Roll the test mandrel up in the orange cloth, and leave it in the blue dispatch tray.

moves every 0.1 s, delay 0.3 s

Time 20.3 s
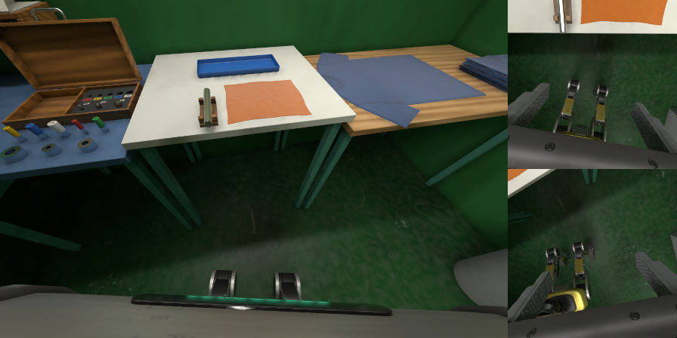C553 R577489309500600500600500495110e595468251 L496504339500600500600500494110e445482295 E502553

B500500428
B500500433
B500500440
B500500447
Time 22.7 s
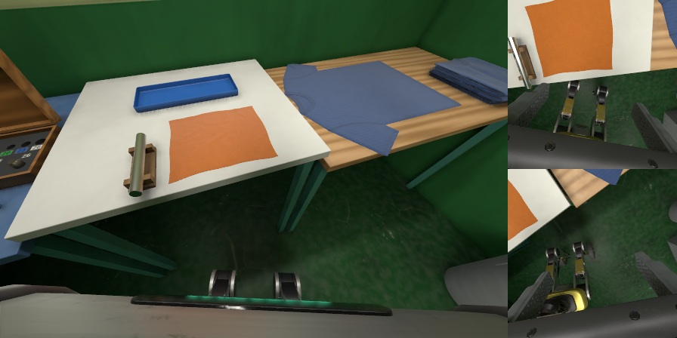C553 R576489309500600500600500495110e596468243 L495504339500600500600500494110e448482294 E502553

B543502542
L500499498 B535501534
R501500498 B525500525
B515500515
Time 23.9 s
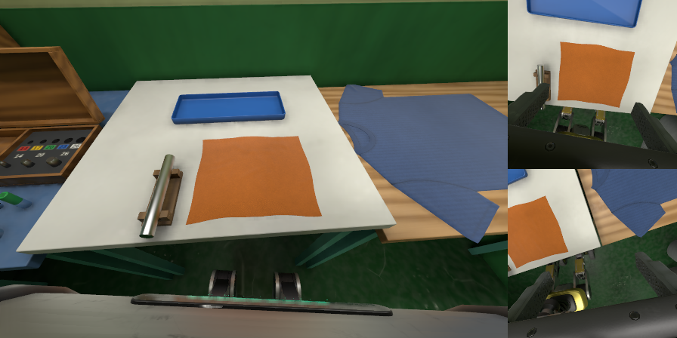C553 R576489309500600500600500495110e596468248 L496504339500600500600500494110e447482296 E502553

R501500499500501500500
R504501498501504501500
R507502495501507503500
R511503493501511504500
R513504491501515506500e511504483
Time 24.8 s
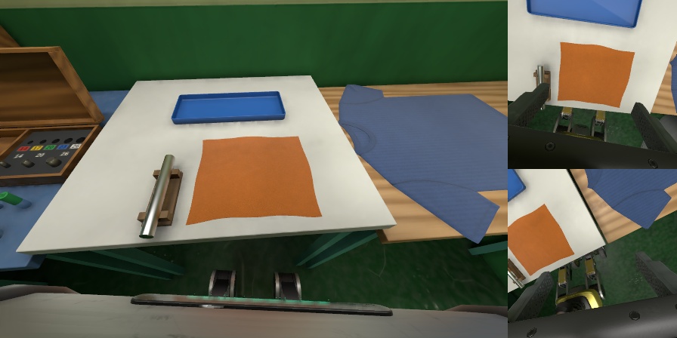C553 R581491305492600503596508475110e600470243 L496504339500600500600500494110e447482296 E502553

R514518485497525516500e522522474
R511522485495526518500e523527475
R508526486493526519500e523531477
R506531488490525519500e523536480
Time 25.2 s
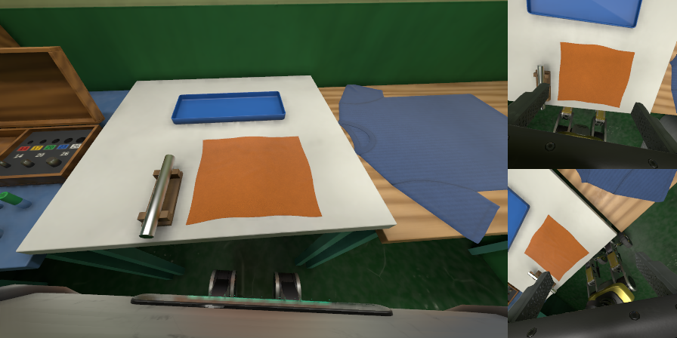C553 R588497299476597508579525444110e608476232 L496504338500600500600500494110e447482296 E502553

R504536490488524518500
R503542493485522515500e520543492
R501547497484518511500e518544499
R498552500483515507500e516545507
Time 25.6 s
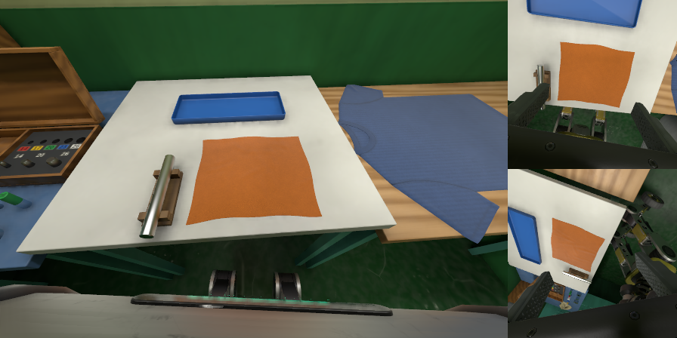C553 R591509293452587512542534416110e618490222 L496504339500600500600500494110e447482297 E502553

R493554503483512502500e514546514
R489554505484509497500e510542522
R484552508485506494500e507537527
R479548509487503491500e503536532
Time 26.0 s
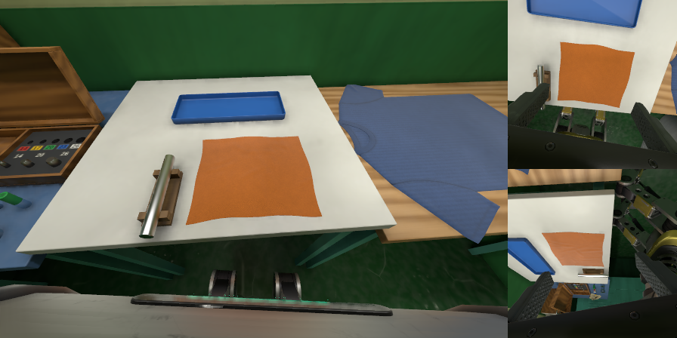C553 R591531292442581506513516402110e626509221 L496504339500600500600500494110e447482296 E502553

R475542510490502489500e500529535 Le499499499
R473536511493501487500e497522537
R472528512497500486500e494516538
R473524511499499486500e493511535
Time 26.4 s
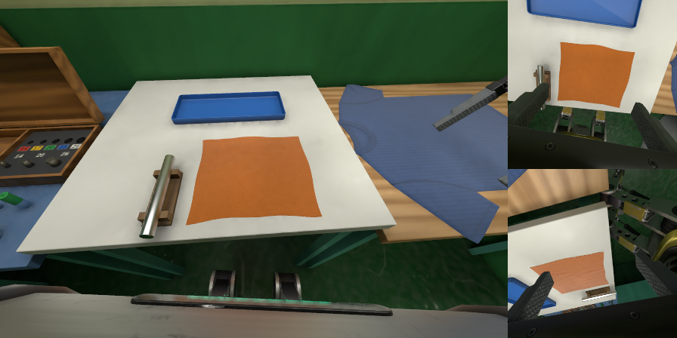C553 R583553296450586492505494400110e629527232 L496505338500600500600500494110e447482296 E502553

R475519510501499485500e490505536
R477515509503499485500e490501532
R479511509504499487500e489497530
R483508508505499488500e489496526
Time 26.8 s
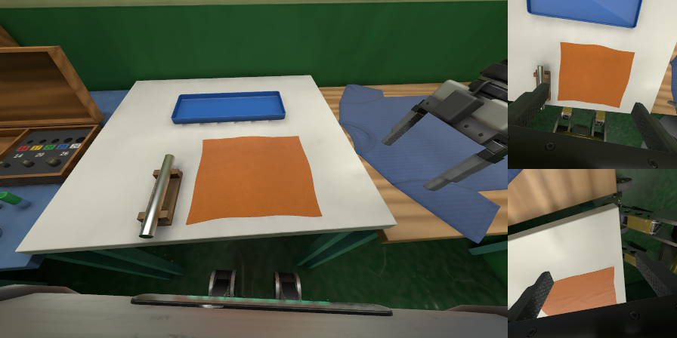C553 R571565301469594487504488401110e627534249 L496504339500600500600500495110e447482296 E502553

R486506507506500490500e489496522
R488504506505500492500e492495517
R491503504505499493500e491494515
R494501504504499494500e494494511
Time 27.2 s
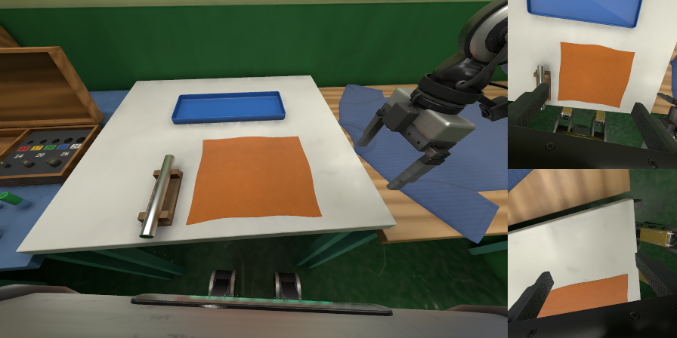C553 R563570305489599493503493400110e623534262 L496505338500600500600500494110e447482296 E502553

R496501502503500497500
R498501501501500499500
hold
hold
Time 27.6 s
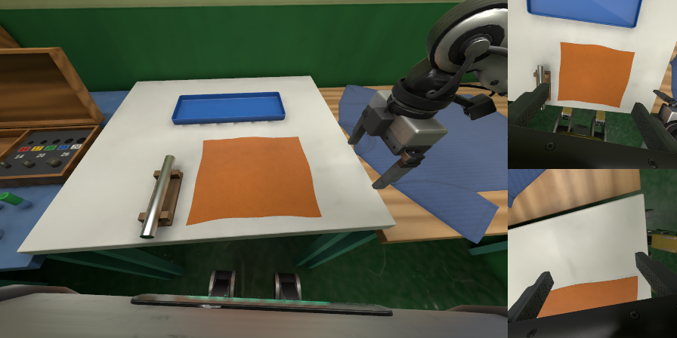C553 R559571307499600499503500400110e619531269 L496505339500600500600500494110e447482296 E502553

hold
L490514492500499500495e476498497
L479528483500499500490e454495492
L473535478500499500500e448499491
L474537477500498500495e451505492
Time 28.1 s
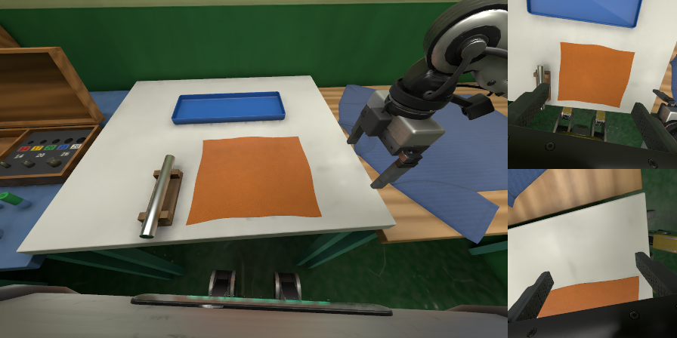C553 R559571307500600500503500400110e619531270 L496505339500600500600500494110e447482296 E502553

R500500500 L474538477499498500500e455510493
L474537477499498499495e459512492
L474537477
L473537477500499500495
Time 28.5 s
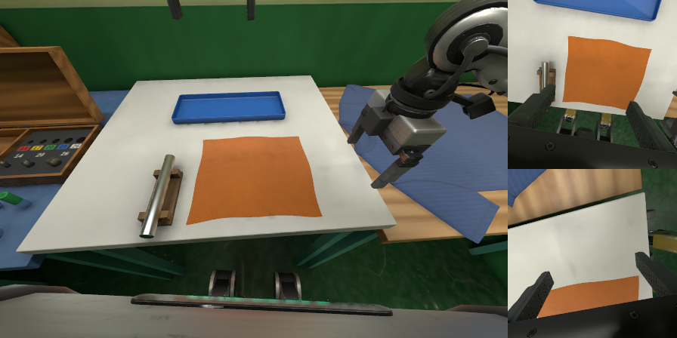C553 R559571307500600500503500400110e619531270 L486519330500600501600501497095e426482293 E502553

L473537477499498501500
L473538477499498500495
L473538478500498500500e469517484
L473537479500499500495
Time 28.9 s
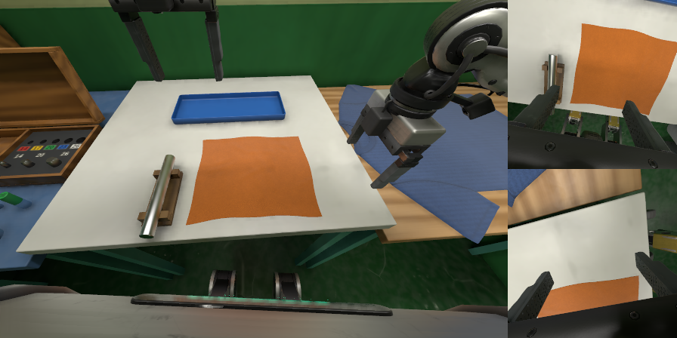C553 R559571307500600500503500400110e619531270 L474535320500600501600500499085e408488290 E502553

L474535477500499500500
L473535475499498500495
L472535476
L473535478500498501500
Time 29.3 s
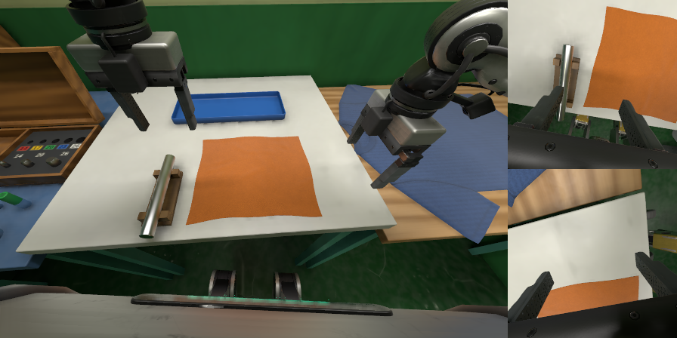C553 R559571307500600500503500400110e619531270 L462552311500600501600500502075e394496284 E502553

L483524485
L494509494
hold
hold
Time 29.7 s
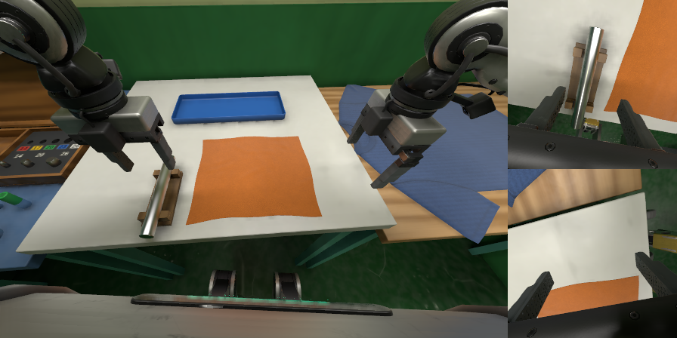C553 R559570307500600500503500400110e619531270 L449567301500600500600500505070e382508274 E502553

R500500500500500500460 L500515500500500500485e501501502
R500500500500500500460 L501530500500500500480e501507506
R500500500500500500460 L500534500e501510507
R500500500500500500460 L500531500e500508506
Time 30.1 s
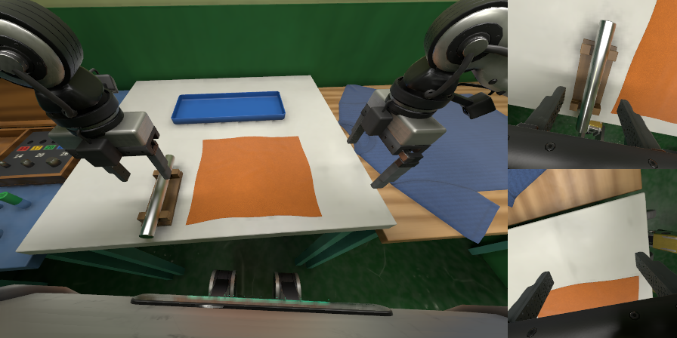C553 R559571307500600500503500400110e619531270 L448570299500600500600500505070e381510273 E502553

R500500500500500500460 L500520500
R500500500500500500488 L500510500
hold
hold
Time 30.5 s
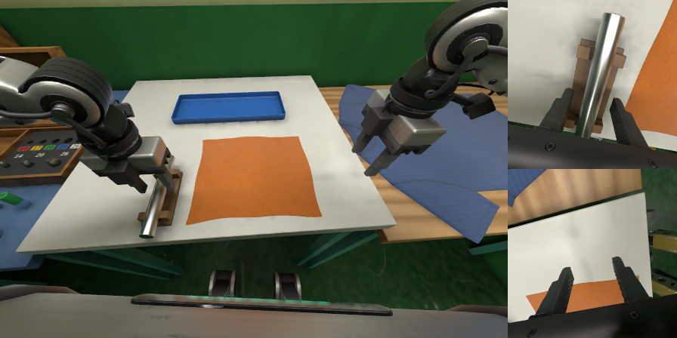C553 R559571307500600500503500400038e619531270 L448583299500600500600500505050e382513276 E502553

L500500500500500500460
L500500500500500500460
L500500500500500500460
L500500500500500500475
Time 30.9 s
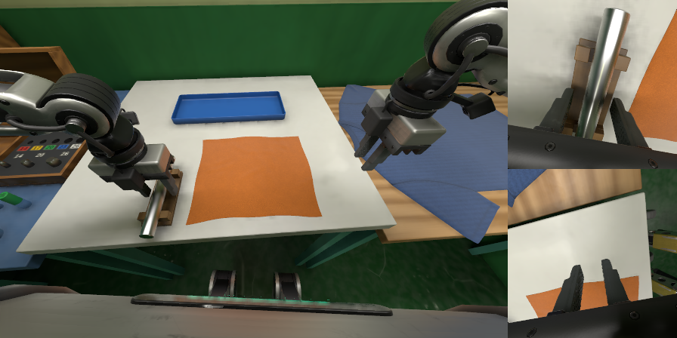C553 R559571307500600500503500400026e619531270 L448586299500600500600500505050e382514276 E502553

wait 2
L500498500
L500487500
L500474500
L500467500
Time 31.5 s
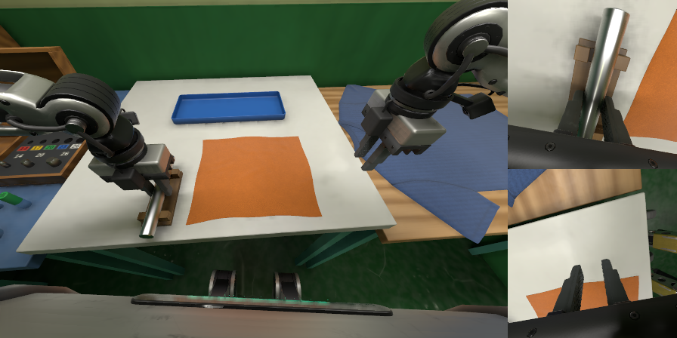C553 R559571307500600500503500400026e619531270 L448586299500600500600500505025e382514276 E502553

L500467500
L501479501
L501492501
hold
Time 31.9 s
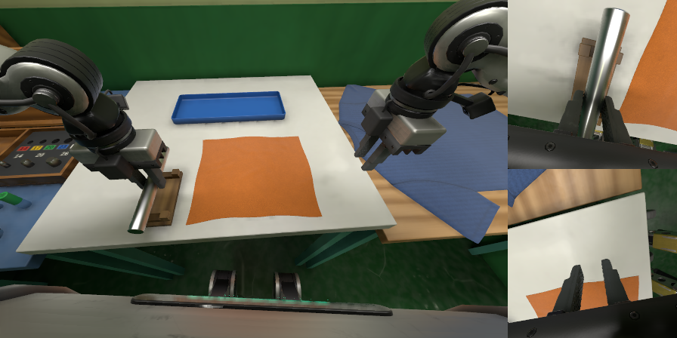C553 R559571307500600500503500400026e619531270 L448576299500600500600500505025e381511274 E502553

hold
L500498499
hold
L504499501500496500500
L512500502500489500500
L518500503500484500500e514488517
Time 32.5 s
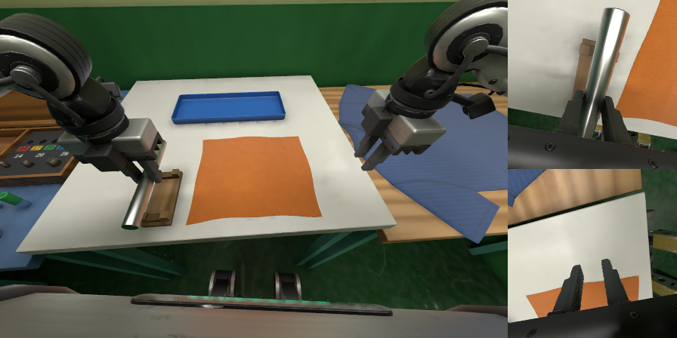C553 R559571307500600500503500400026e619531270 L448573299500600500600500505025e381510273 E502553

L520499503500482500500e516487518
L519499503500482500500e516489517
L519499503500482499500e517492516
L519499503500482499500e517492515
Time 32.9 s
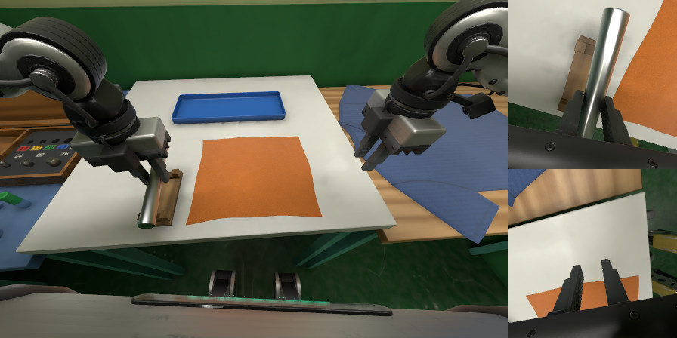C553 R559571307500600500503500400026e619531270 L452574300500600500598500519025e385508278 E502553

L520499503500482500500e518491516
L519500503500482500500e519492515
L518500502500482500500e518493513
L518499502501482500500e518493512
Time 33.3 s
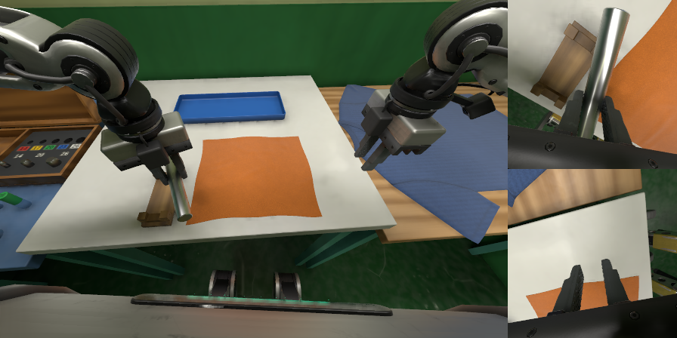C553 R559571307500600500503500400026e619531270 L461574301500600500589500546025e392504285 E502553

L519499503501482500500e519493512
L519500504500482499500e519494511
L518499503500483499500e518494509
L517499502500483500500e519494509
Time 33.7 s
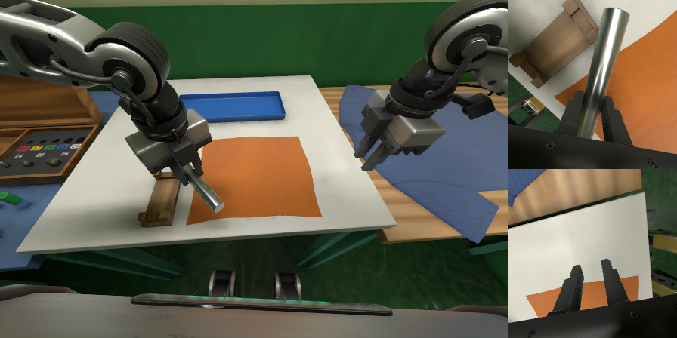C553 R559571307500600500503500400026e619531270 L469575302500600500572500569025e401500292 E502553

L518498503500482500500
L519498503500482500500
L519499504500482500500
L519499504501482500500
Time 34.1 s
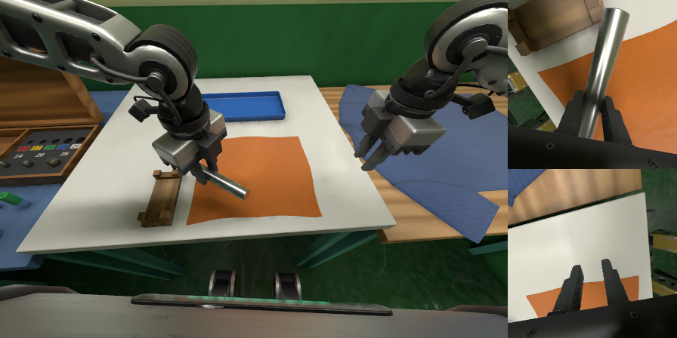C553 R559571307500600500503500400026e619531270 L477576303500600500551500586025e409498296 E502553

L519500503501482500500
L518500502500483499500
L518500502500483499500
L520506502500486500500
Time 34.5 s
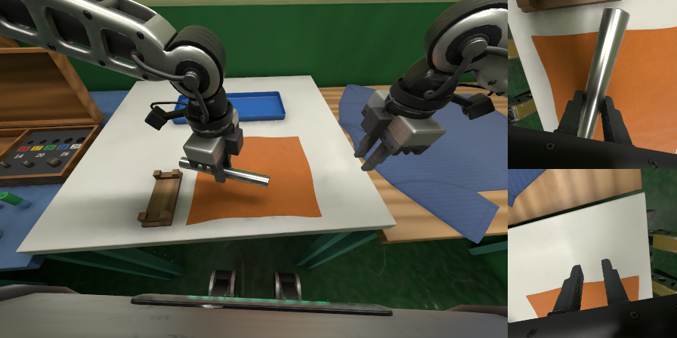C553 R559571307500600500503500400026e619531270 L485577305500600500525500597025e418496300 E502553

L523516502500492500500e529504509
L520524502500497500500
L513526501
L506521500
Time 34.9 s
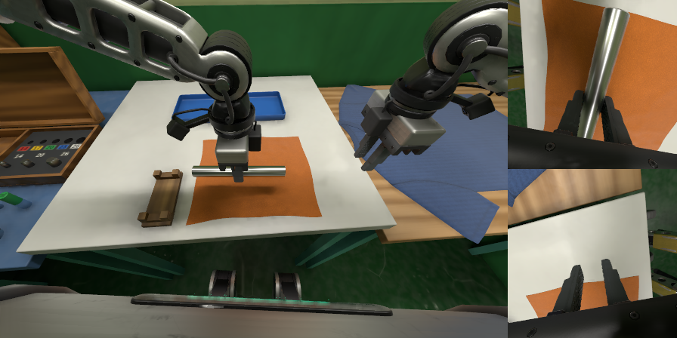C553 R559571307500600500503500400026e619531270 L494579306500600500500500600025e427496303 E502553

L502511499
L500502499
hold
hold
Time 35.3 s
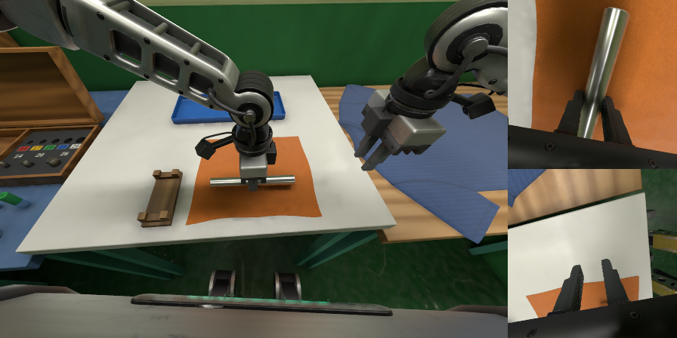C553 R559571307500600500503500400026e619531270 L500590306500600500497500600025e436501307 E502553

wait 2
L500498500500499500500
hold
R500500499
hold
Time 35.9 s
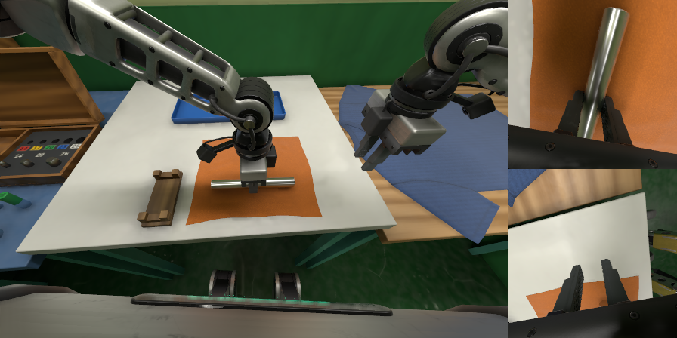C553 R559571307500600500503500400026e619531270 L500591306500600500497500600025e436502307 E502553

hold
hold
L500500499500500500519
hold
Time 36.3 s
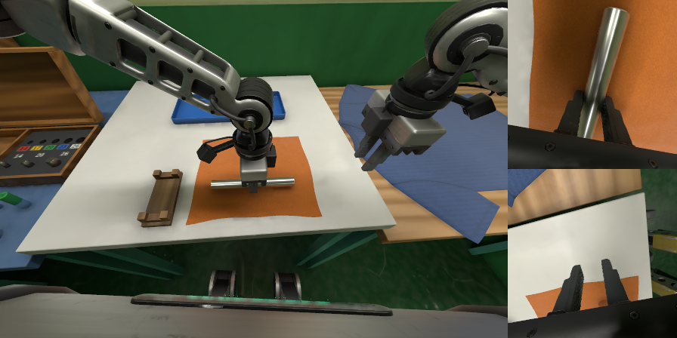C553 R559571307500600500503500400026e619531270 L500591306500600500497500600025e437502307 E502553

hold
hold
R490502497 L492492500
R472507492 L478477499
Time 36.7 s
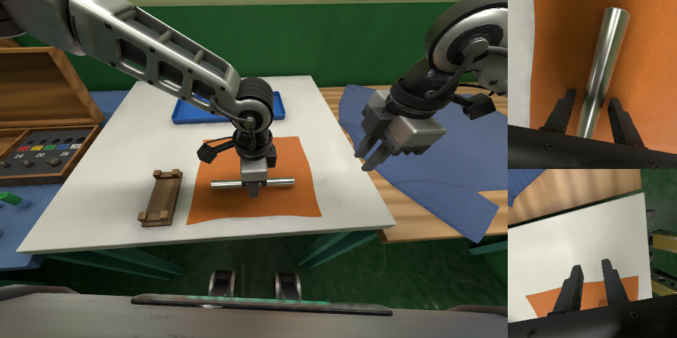C553 R559571307500600500503500400026e619531270 L500591306500600500497500600044e437502307 E502553

R458512487 L466472492500500500496
R454517484 L460480480e458484480
R456520480 L460491473500500500486e461488479
R460522475 L464501472
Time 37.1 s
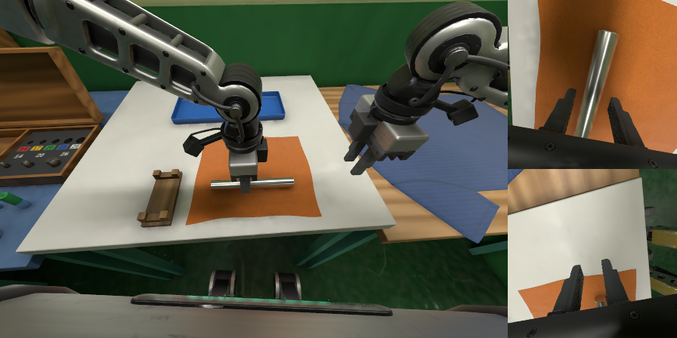C553 R551573304500600500503500400026e616532274 L494584306500600500497500600044e431499305 E502553

R466523475 L474511475
R474522480 L486519479
R484520488 L495521485
R493517495 L498519494
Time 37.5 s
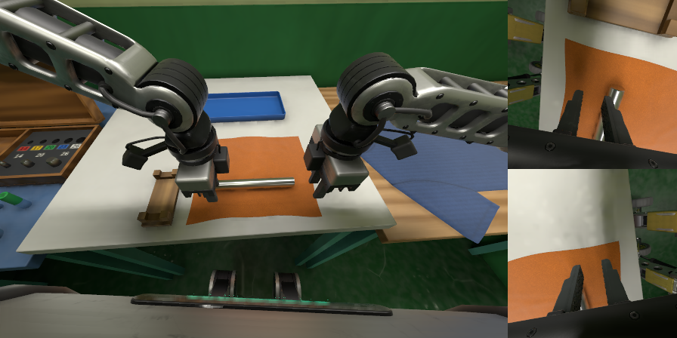C553 R532582295500600500503500400026e605537287 L477582295501600501497499600026e414494297 E502553

R499514500 L500515499
R501511501 L500512500
R501507500 L500507500
hold
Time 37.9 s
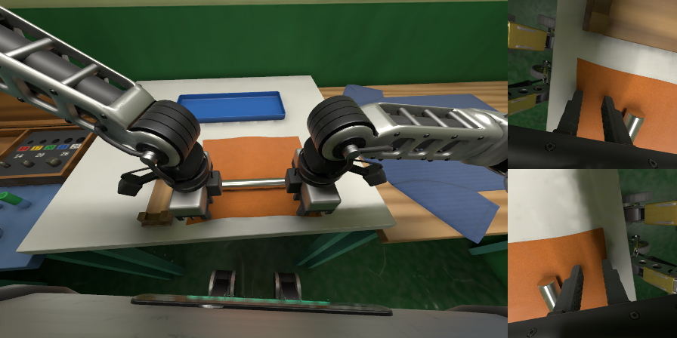C553 R526590291500600500503500400026e598543291 L475590290500600500496500600026e413498299 E502553

hold
R500504501500500500492 L499505502500500500492
R500504503500500500490 L499505503500500500490
R500504505500500500494 L499504504500500500493
R500504505500500500492 L500504505500500500492
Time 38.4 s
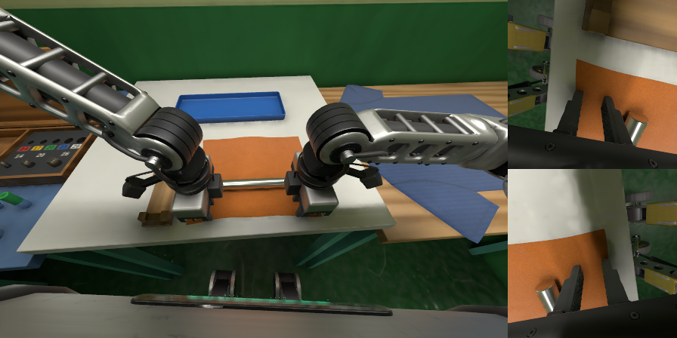C553 R526592291500600500503500400026e598544290 L475592290500600500497500600026e414500300 E502553

R501503505 L500504506
R501503505500500499495 L499504506500500501495
R500503505 L499504505
R500503504 L499503504
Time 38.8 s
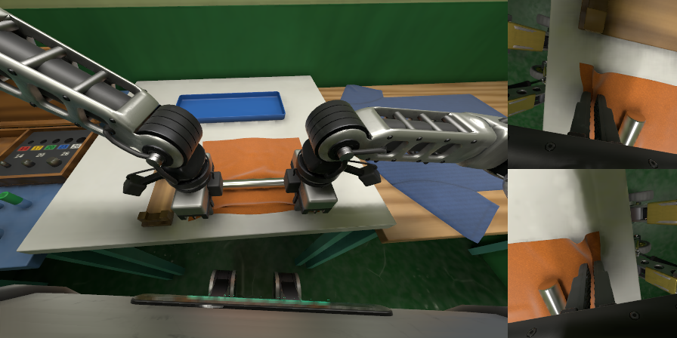C553 R526592293499600500503500400007e598544291 L475592291500600500497500600007e413500300 E502553

hold
R500502503 L499502503
R501494505 L499495505
R501485508 L499486508e495490493
